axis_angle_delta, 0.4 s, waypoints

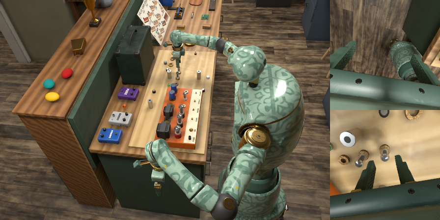R 521 -545 895, 0 -1 -100, -2 -100 1, 40. L 440 399 1043, 0 0 -100, 0 -100 0, 110. Base. Camera 245 950 2079, 18 -66 -73, -98 -18 -8

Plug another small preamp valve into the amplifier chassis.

right position: 0.0 0.1 -3.8; rotation: 0.99 -0.11 0.01 0.5
left position: 0.0 0.0 0.0
base: 0.0 0.0 0.0
